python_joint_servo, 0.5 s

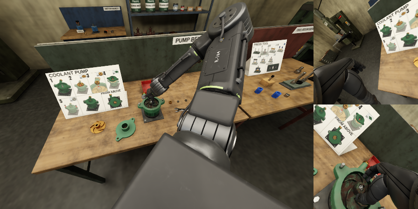R joints -12 119 -25 131 35 -45 113, 389 -430 128, 0 0 -100, 83 -55 0, 40, tips 12 13 105, 20 66 105, 6 65 105, -8 34 56, -18 32 50. L joints 103 37 -90 105 68 -81 69, 559 102 305, 0 0 -100, -100 0 0, 81, tips 13 10 103, 18 -89 104, 3 -90 105, -11 -90 102, -24 -88 86. Torso joints 750. Base. Head -56 48. Camera 98 -67 599, 38 -56 -74, -83 -56 0
right.servo_j([-0.211, 2.079, -0.444, 2.291, 0.603, -0.777, 1.965])
right.gripper.move(0.040)
right.move_thumb(0.012, 0.013, 0.105)
right.move_index(0.020, 0.066, 0.105)
right.move_middle(0.006, 0.065, 0.105)
right.move_ring(-0.008, 0.034, 0.056)
right.move_little(-0.018, 0.032, 0.050)
left.servo_j([1.804, 0.652, -1.569, 1.827, 1.187, -1.418, 1.205])
left.gripper.move(0.081)
left.move_thumb(0.013, 0.010, 0.103)
left.move_index(0.018, -0.089, 0.104)
left.move_middle(0.003, -0.090, 0.105)
left.move_ring(-0.011, -0.090, 0.102)
left.move_little(-0.024, -0.088, 0.086)
torso.move(0.750)
base.move(0.000, 0.000, 0.000)
head.move(-0.970, 0.830)

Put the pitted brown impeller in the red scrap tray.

right.servo_j([-0.243, 2.050, -0.435, 2.283, 0.562, -0.792, 1.983])
right.gripper.move(0.034)
right.move_thumb(0.012, 0.018, 0.105)
right.move_index(0.020, 0.062, 0.105)
right.move_middle(0.006, 0.061, 0.105)
right.move_little(-0.018, 0.032, 0.049)
head.move(-0.969, 0.830)
